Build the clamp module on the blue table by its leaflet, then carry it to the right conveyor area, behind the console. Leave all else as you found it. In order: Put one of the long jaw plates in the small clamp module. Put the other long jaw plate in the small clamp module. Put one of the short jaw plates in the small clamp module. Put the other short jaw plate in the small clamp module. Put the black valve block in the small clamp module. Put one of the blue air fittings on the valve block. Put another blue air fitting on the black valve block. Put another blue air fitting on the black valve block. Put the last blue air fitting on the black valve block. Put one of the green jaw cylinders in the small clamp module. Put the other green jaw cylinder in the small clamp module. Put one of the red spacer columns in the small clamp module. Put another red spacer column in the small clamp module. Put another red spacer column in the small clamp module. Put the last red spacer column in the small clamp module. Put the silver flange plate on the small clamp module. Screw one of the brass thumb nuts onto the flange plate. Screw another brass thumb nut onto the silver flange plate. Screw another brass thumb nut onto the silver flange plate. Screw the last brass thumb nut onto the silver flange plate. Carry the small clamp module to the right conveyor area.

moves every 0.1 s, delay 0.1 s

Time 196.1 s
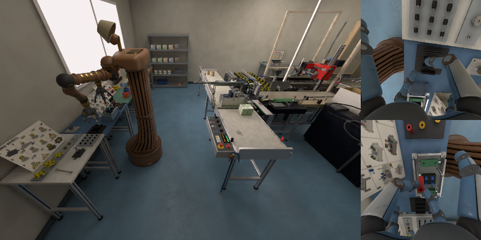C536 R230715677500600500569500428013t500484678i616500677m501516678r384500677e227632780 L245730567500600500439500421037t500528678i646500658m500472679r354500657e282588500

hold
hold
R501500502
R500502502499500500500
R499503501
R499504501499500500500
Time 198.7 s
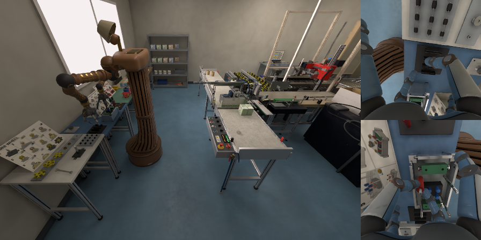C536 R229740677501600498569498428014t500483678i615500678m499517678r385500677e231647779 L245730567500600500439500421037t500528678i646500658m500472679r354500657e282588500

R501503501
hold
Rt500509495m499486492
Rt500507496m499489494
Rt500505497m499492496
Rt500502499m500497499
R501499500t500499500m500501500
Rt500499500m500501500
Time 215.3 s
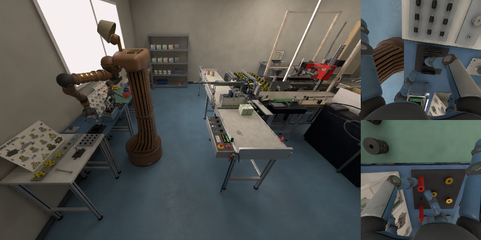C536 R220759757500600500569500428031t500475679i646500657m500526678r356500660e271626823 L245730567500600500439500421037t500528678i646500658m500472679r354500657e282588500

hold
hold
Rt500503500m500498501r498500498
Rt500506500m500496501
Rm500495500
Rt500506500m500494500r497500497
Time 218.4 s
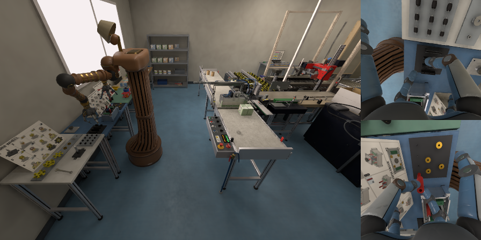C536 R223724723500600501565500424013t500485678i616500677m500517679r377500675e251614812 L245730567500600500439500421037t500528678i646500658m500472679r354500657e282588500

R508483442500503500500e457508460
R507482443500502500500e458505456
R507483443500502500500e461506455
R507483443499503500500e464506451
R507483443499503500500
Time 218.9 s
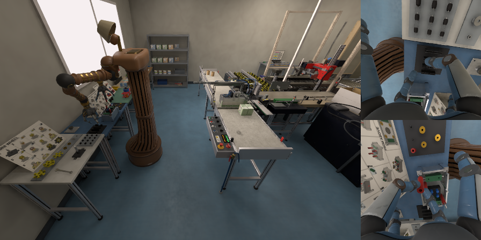C536 R226715690500600501561501421013t500485678i615500677m500517678r377500675e228617787 L245730567500600500439500421037t500528678i646500658m500472679r354500657e282588500

R507483443500502500500
R507485444500502500500
R507489446499502500500e478505446
R506498454499502500500e484506454
R505507466499502500500e490509465
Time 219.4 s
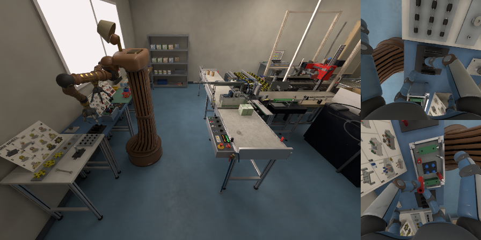C536 R229708658500600501557501418013t500485678i615500677m500517678r377500675e214620757 L245730567500600500439500421037t500528678i646500658m500472679r354500657e282588500

R503515483e496511482
R502518497
R501511502
hold
Rt500515491m499478486r494500496
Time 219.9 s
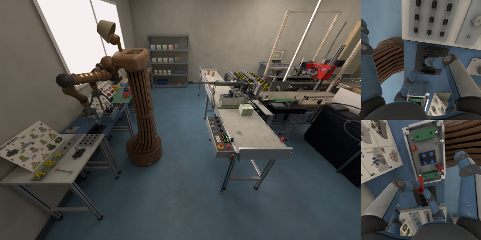C536 R230715651500600500556500417013t500485678i615500677m500517678r377500675e213624752 L245729567500600500439500421037t500528678i646500658m500472679r354500657e282588500

R501500501t500509495i499500500m499485492
Rt500507496m499488494
Rm500488494
R501499502i501500500
R501499503
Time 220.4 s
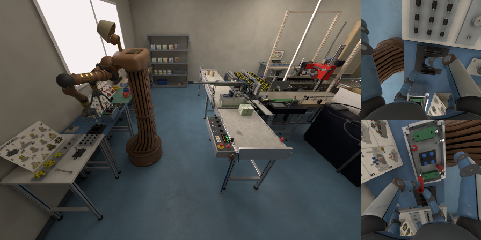C536 R230715651500600500556500417014t500484679i614500677m500518679r377500674e213624752 L245730567500600500439500421037t500528678i646500658m500472679r354500657e282588500

hold
hold
hold
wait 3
R501500502
R502502502499500500500
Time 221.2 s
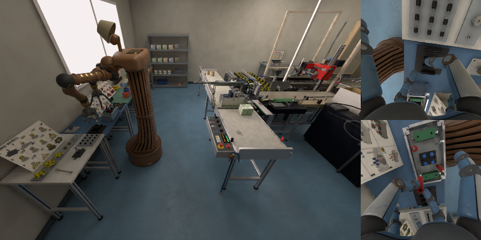C536 R230715652500600500556500417014t500484679i615500677m500518679r377500674e213624752 L245730567500600500439500421037t500528678i646500658m500472679r354500657e282588500

R502503502
R502504502499500500500
R501504502
R501504502
R501503501
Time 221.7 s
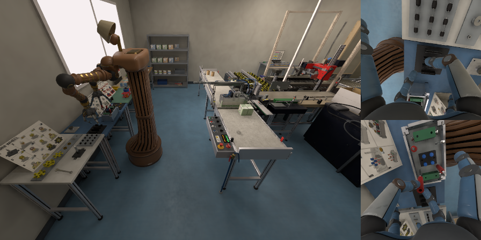C536 R230717652501600499556499417014t500484679i615500677m500518679r377500674e214626754 L245730567500600500439500421037t500528678i646500658m500472679r354500657e282588500

R501503501
R501503501
hold
hold
hold
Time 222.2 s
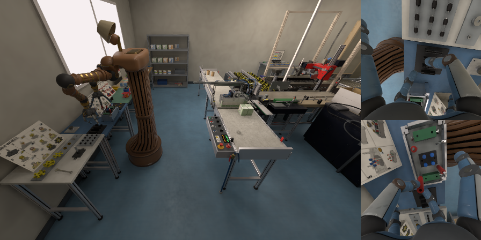C536 R230719652501600499556499417014t500484679i615500677m500518679r377500674e214627753 L245730567500600500439500421037t500528678i646500658m500472679r354500657e282588500

hold
R501502501
R501506501
R501510501
R502513501
R502518501
R501523501m500490495
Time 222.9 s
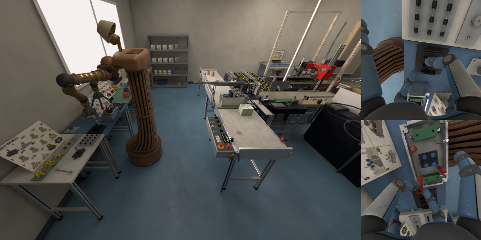C536 R230724652501600499556499417011t500485678i615500677m501516678r377500674e215631753 L245730567500600500439500421037t500528678i646500658m500472679r354500657e282588500

R500526501t500508496m499489494e502512497
R500527500t500510494m497487492
R500524500t500508496m497489494
R500520500t500510495m496487493
R500514500t500512494m496484491
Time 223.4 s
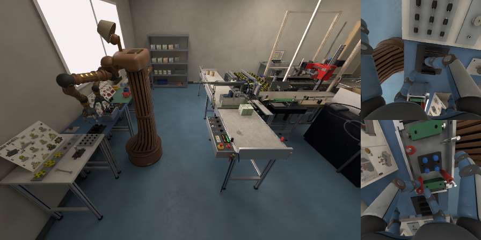C536 R231738652501600499556499417011t500485678i615500677m502516678r377500674e217639751 L245730567500600500439500421037t500528678i646500658m500472679r354500657e282588500

R500508500t500513492m496482489
R500503500t500515491m496479487
Rt500516490m496477485
hold
hold
Rt500508495m497488493r497500498
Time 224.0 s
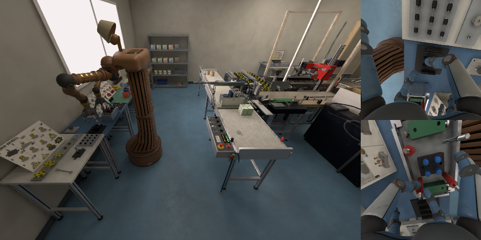C536 R231741652501600499556499417009t500486678i615500677m502515678r377500674e217640751 L245730567500600500439500421037t500528678i646500658m500472679r354500657e282588500

Rt500500501m500500501r499500500
R499498500t500499500m500501500
R500495500t500499500m500501500
R501487500t500499499m499502499
R501477502t500497499i502500499m498502499
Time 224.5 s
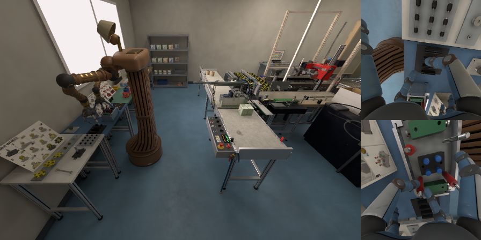C536 R230739652501600499556499417016t500483679i615500677m503518678r376500674e217639752 L245730567500600500439500421037t500528678i646500658m500472679r354500657e282588500

R500468508500499500500t500491499i516500492m497508500r489500492e496477509
R498465518500497500500i517500491m498507501r484500488e498472518
R495475536500495500500t500495501i517500490r484500488
R493488554500492500500i514500490r488500491
R492497562500491500500t500500501i512500490m499501500r492500494
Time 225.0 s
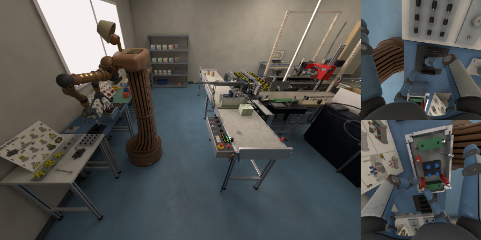C536 R228725667500600499562499422031t500475679i636500666m501525679r359500661e219627768 L245730567500600500439500421037t500528678i646500658m500472679r354500657e282588500

R491501562501491500500i509500492e523480552
R491503560501491500500i506500495e525479548
R491504559501492500500r499500499e528480546
R492508559501492500500e530482543
R492513558501492500500
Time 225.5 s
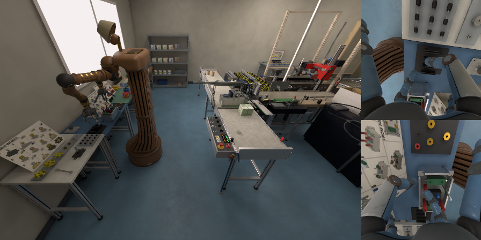C536 R222728701500600499575500434031t500475679i646500658m500526679r355500659e235616796 L245730567500600500439500421037t500528678i646500658m500472679r354500657e283588500

R493522554501492500500
R494531546501494500500
R497537527500497500500
R499538509500499500500
R500532500r498500498
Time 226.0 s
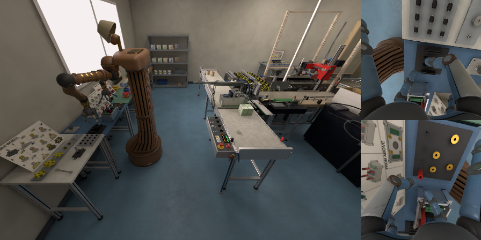C536 R220745720501600499581499441031t500475679i646500658m500526679r355500659e245621806 L245729567500600500439500421037t500528678i646500658m500472679r354500657e282588500

R501523499
R502511500
R502502500
hold
hold
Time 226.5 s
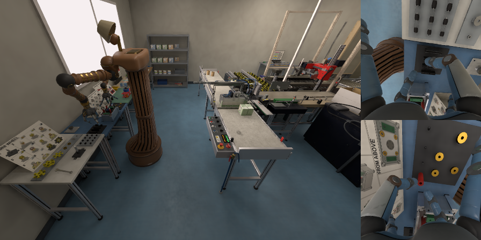C536 R220752720500600500581500441031t500475679i646500658m500526679r356500659e245626804 L245730567500600500439500421037t500528678i646500658m500472679r354500657e282588500

hold
hold
hold
R501499500
hold
R501500500
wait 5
R501507501e497502497
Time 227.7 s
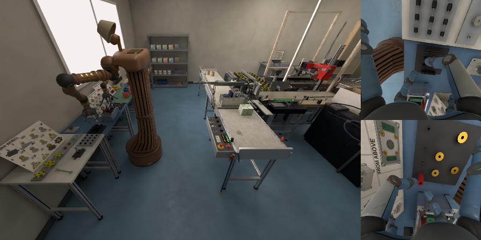C536 R220752719500600500581500441031t500475679i646500658m500526679r356500659e245626804 L245730567500600500439500421037t500528678i646500658m500472679r354500657e282588500

R501515502
R501516502
R500513501
R501508500
hold
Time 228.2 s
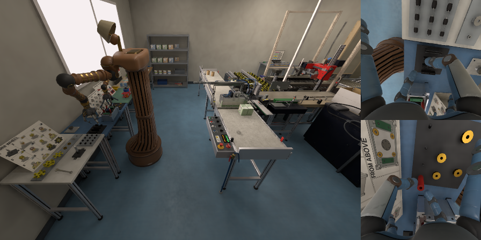C536 R219759720500600500581500441031t500475679i646500658m500526679r356500659e244631803 L245730567500600500439500421037t500528678i646500658m500472679r354500657e282588500

hold
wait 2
Rt500503500m500498500r498500498
Rt500505500m500496500
Rt500505500m500496500
Rt500505500m500495500
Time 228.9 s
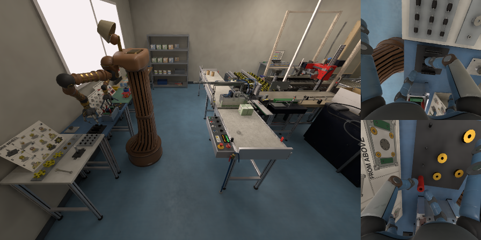C536 R219759720500600500581500441026t500478679i646500658m500524679r357500660e244631803 L245730567500600500439500421037t500528678i646500658m500472679r354500657e282588500

Rt500505500m500495500
Rt500506500m500495500
Rt500506500m500495500
Rt500504498m500494497
Rt500510493i497500503m500484490r501500500
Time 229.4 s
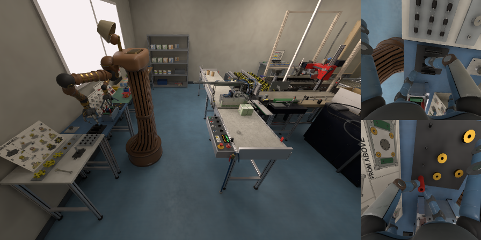C536 R219759720500600500581500441016t500484680i646500658m500520680r357500660e244630803 L245730567500600500439500421037t500528678i646500658m500472679r354500657e282588500

Rt500516488i493500506m500475483r505500504
Rt500517488i492500507m501475483r507500506
Rt500517489i492500506m502476485r506500505
Rt500517490i492500506r505500503
Ri492500506r505500503
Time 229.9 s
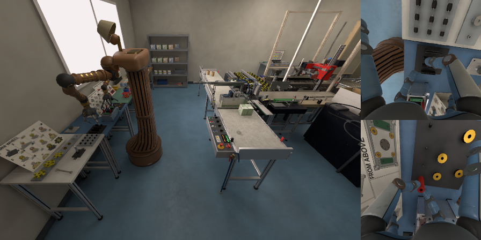C536 R219759720500600500581500441012t500485678i636500666m499517678r366500668e244631803 L245730567500600500439500421037t500528678i646500658m500472679r354500657e282588500

Ri492500505
hold
R501498501
R501490501i495500503r495500497
R502481500i493500504
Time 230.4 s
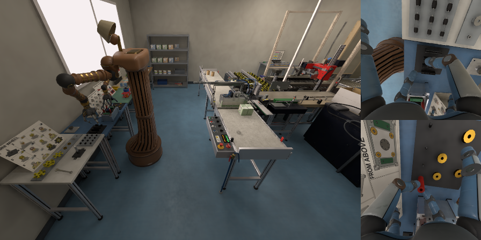C536 R220758720500600500581500441012t500485678i627500672m499517678r376500674e244629803 L245730567500600500439500421037t500528678i646500658m500472679r354500657e282588500

R504472496500501500500
R508465490500502500500
R517462480500504500500
R524463469500507500500
R528464464500509500500
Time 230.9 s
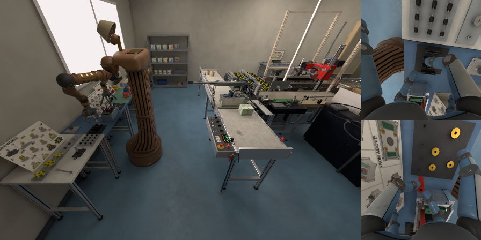C536 R225741713500600500578500437012t500485678i620500676m499517678r371500671e243622803 L245730567500600500439500421037t500528678i646500658m500472679r354500657e282588500

R530465462500509499500e481500479
R530466461500509499500
R530466461500509499500
R530467462500508500500
R530469463500508500500
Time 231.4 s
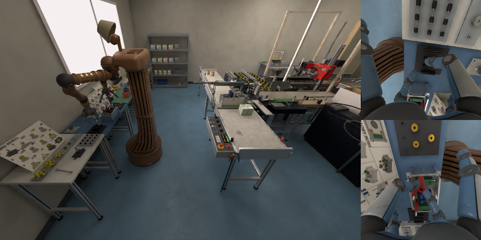C536 R240721692500600500565500424012t500485678i620500676m501517678r371500671e231624790 L245730567500600500439500421037t500528678i646500658m500472679r354500657e282588500

R528473466500508499500
R523481471500507499500
R514497482
R507510493e496508490
R504509500e500505497
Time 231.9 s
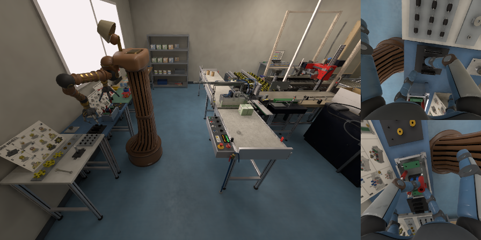C536 R251713677500600501556501417012t500485678i620500676m501517678r371500671e223628775 L245730567500600500439500421037t500528678i646500658m500472679r354500657e282588500

R502502501499501500500e501502500
hold
R501500501500500500500
hold
hold
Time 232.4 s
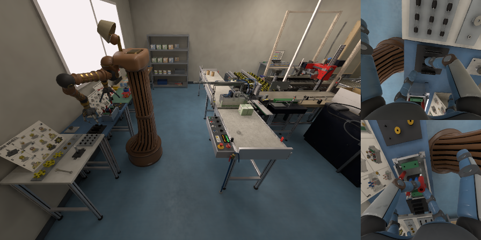C536 R252714677500600500556500417012t500485678i620500676m501517678r371500671e223629775 L245730567500600500439500421037t500528678i646500658m500472679r354500657e282588500

hold
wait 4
R502499501
hold
Ri499500500m499477486
hold
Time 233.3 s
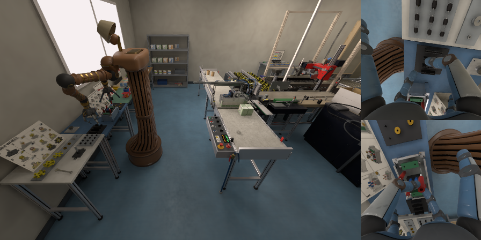C536 R252714677500600500556500417012t500485678i620500676m500517678r371500671e223629775 L245730567500600500439500421037t500528678i646500658m500472679r354500657e282588500

Ri498500500
Ri497500501
R501502502
R501504502
R501504502501500500500
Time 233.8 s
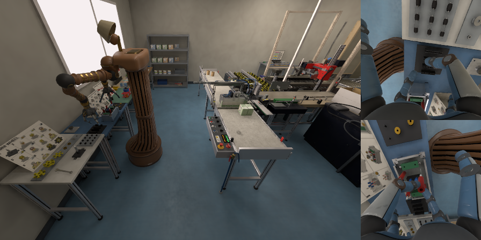C536 R252715677500600500556500417012t500485678i616500677m500517678r371500671e223629775 L245730567500600500439500421037t500528678i646500658m500472679r354500657e282588500

R500504502
R501504501
R501504501
R501504501
R501504501
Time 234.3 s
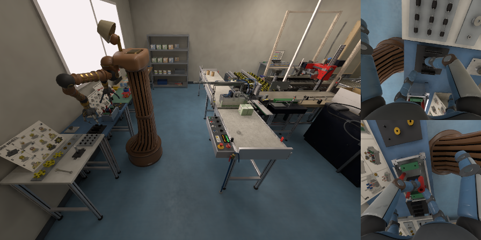C536 R251718677500600501556501417012t500485678i616500677m500517678r371500671e223630775 L245730567500600500439500421037t500528678i646500658m500472679r354500657e282588500

hold
hold
hold
R501503501
R501507501
R502510501
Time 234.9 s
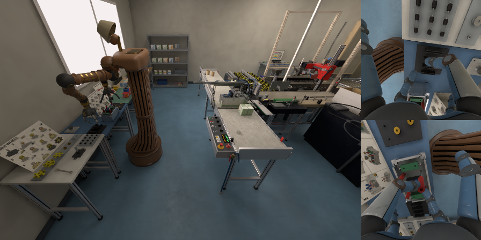C536 R251720677500600501556501417012t500485678i616500677m500517678r371500671e224632775 L245730567500600500439500421037t500528678i646500658m500472679r354500657e282588500

R501513501
R501519501
R501523501
R501525501500500500500
R501525501
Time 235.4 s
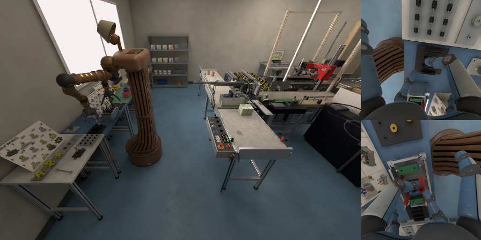C536 R251730677500600501556501417012t500485678i616500677m500517678r371500671e225638774 L245730567500600500439500421037t500528678i646500658m500472679r354500657e282588500

R502523501
R501520501
R501514501
R501508501
hold
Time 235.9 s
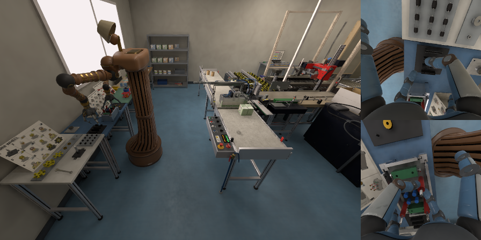C536 R251741677501600502556501417012t500485678i616500677m500517678r371500671e227644773 L245730567500600500439500421037t500528678i646500658m500472679r354500657e282588500

R501500501
hold
hold
Rt500509495m501488493 L490502503500501500500t500506500m500493500e497512499
R501499501t500500499m500499500 L478506506t500512500m500488500e493524499
R501499501t500499500m500501500 L467511508500501500500t500515500m500485500e479523505
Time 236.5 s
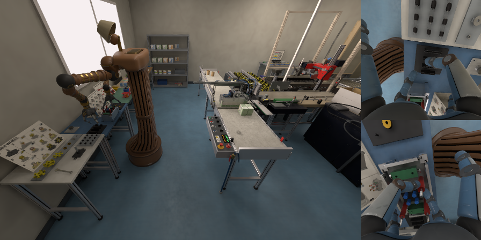C536 R252741677500600501556501417013t500485678i616500677m500517678r371500671e227644773 L242730568500600500438500421043t500532678i646500658m500469678r354500657e281593500

R501497501t500499500m500501500 L457513509500502500500e467519512
R501488501t500499500m500502500 L449515511500502500500
R501478502t500498499m500502499e495485502 L445516513500502501500
R500468506t500497499m500503499 L444516512499503501500
R500464513t500496500i514500492m500502500r492500494 L444516512499503501500
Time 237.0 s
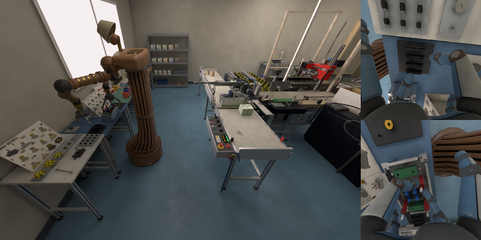C536 R251734678500600501556501417019t500481678i616500677m500520678r371500671e225638775 L214739573501600501436501423069t500545678i646500658m500456679r354500657e261604509

R497474531500499500500i517500491m500502501r493500495 L444516512500502501500e463521526
R494487549500498500500t500498501i517500490r487500490 L443516512500502501500e465524528
R492496559500497499500i515500490 L442516513500502502500e468526529
R492501560i513500490r494500495 L444517512499502502500e467526533
R492504558500498500500t500499500r495500495 L444517511499502502500e470528534
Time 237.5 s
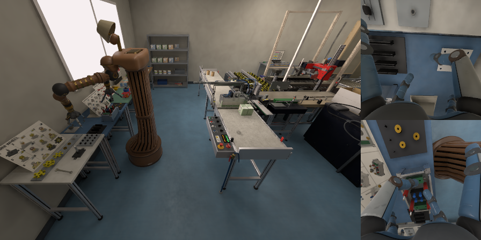C536 R248725700500600501559500419025t500478679i638500664m500522678r359500662e240622801 L182749579501600501432501426069t500545678i646500658m500456679r354500657e242617525

R492503558500498500500i505500496r496500496 L444516511500502502500e472529536
R492503558500498500500 L450514509500502501500e476526536
R492503557500498500500i501500499 L459513507499502501500e479524535
R492503557500498500500r499500499 L471511505e485519528
R492503557500498501500 L482508503500501502500e492515518
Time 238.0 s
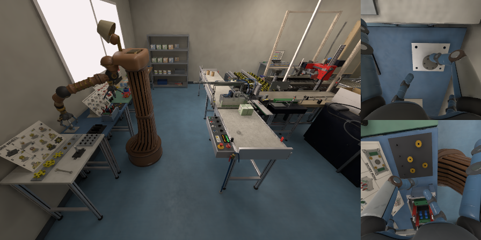C536 R243727732501600500562500422026t500477679i645500658m500522678r355500658e266604822 L155758585502600500429502429069t500545678i646500658m500456679r354500657e230630543

R493502554500498501500 L492504500e495508510
R494502549 Le498503504
R495502540500499500500
R495501531
R498500517501499500500 L500500499
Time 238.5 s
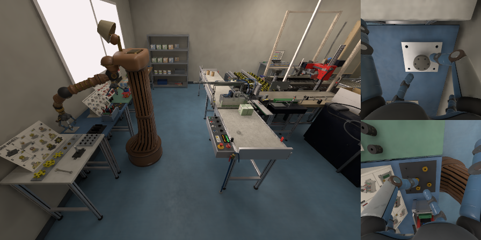C536 R239729759500600499565499424026t500477679i646500658m500522678r354500658e283592829 L151760586500600501429501430069t500545678i646500658m500456679r354500657e229632544

R500500504
hold
hold
hold
hold
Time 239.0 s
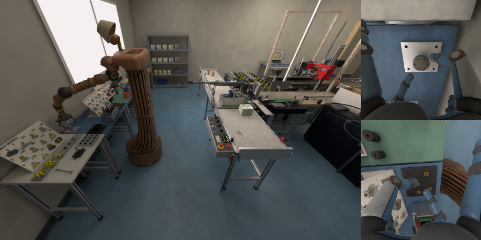C536 R238729762500600500566500424026t500477679i646500658m500522678r354500658e283592829 L151760586500600501429501430069t500545678i646500658m500456679r354500657e229632545

R501499498
R501499497 L501499499
hold
hold
L501499499
hold
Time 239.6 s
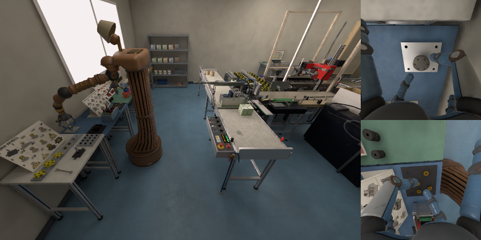C536 R238729762500600500566500424026t500477679i646500658m500522678r354500658e283592828 L151760585500600501429501430069t500545678i646500658m500456679r354500657e229632544

hold
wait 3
L502507501
L502515501
L502517501
L501513500499500501500
